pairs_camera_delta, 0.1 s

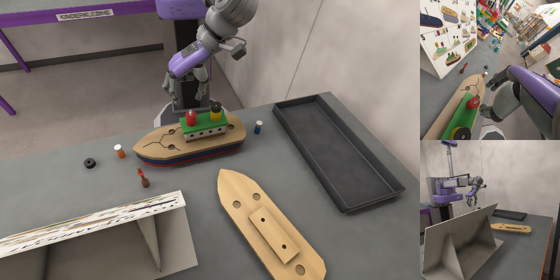R -58 -109 548, -2 64 77, -98 15 -15, 41, tips 15 19 122, 24 75 123, 6 76 123, -9 31 78, -18 32 70. Base. Camera 574, 1 -62 -79

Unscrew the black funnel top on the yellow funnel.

position x=+55 y=-11 z=+6 rotation rx=+0.7 ry=+11.4 rz=+13.7 thumb thumb_x=+0 thumb_y=+0 thumb_z=+0 index index_x=+0 index_y=+0 index_z=+0 middle middle_x=+0 middle_y=+0 middle_z=+0 ring ring_x=+0 ring_y=+0 ring_z=-1 little little_x=+0 little_y=+0 little_z=-1 | base forward=+0 left=+0 turn_left=+0.0
